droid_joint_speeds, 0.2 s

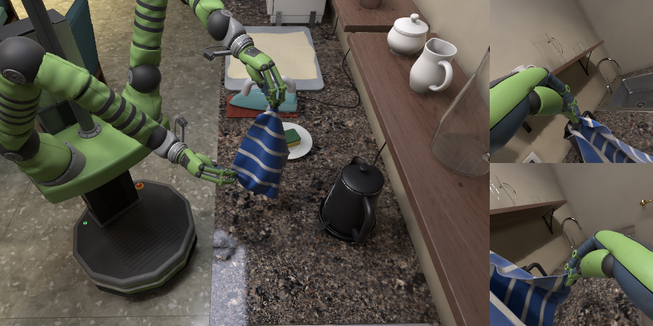R joints -46 39 -7 121 39 -62 31, 635 132 212, 68 62 -40, 74 -60 32, 0, tips 12 37 145, 22 43 144, 7 49 146. L joints -11 -4 -2 112 -90 11 73, 651 267 397, 57 -4 -82, -82 5 -57, 0, tips 13 -36 146, 22 -45 142, 6 -48 142. Torso joints 480. Camera 1096 -303 991, -45 47 -76, 72 70 1

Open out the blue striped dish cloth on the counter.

[-0.06, -0.28, -0.17, 0.01, 0.10, 0.36, -0.69, 1.00, 0.000, 0.000, 0.000, 0.000, 0.000, 0.000, 0.000, 0.000, 0.000, 0.00, 0.04, 0.00, 0.03, -0.43, 0.05, 0.49, 1.00, 0.000, 0.000, 0.000, 0.000, 0.000, 0.000, 0.000, 0.000, 0.000, 0.000]
